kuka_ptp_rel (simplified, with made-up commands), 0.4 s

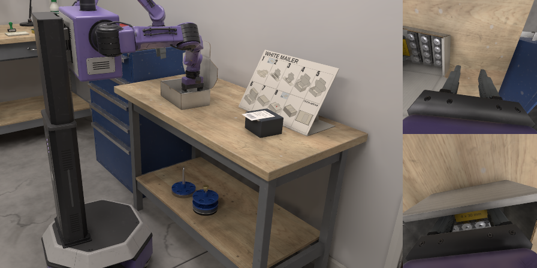R joints 93 9 59 78 -60 -72 -7, 512 -12 19, 0 0 -100, -100 -3 0, 69. L joints 156 14 3 117 -13 -43 28, 467 273 191, 9 1 -100, -3 100 0, 43. Torso joints 770. Base. Camera -316 -1701 670, 42 81 -40, 89 -45 2

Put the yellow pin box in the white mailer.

R: PTP_REL {A1 0.00, A2 0.10, A3 -0.08, A4 0.10, A5 -0.05, A6 0.09, A7 -0.02}
R: GRIP(83.7)
L: PTP_REL {A1 -0.08, A2 0.02, A3 0.00, A4 -0.08, A5 0.01, A6 -0.03, A7 -0.02}
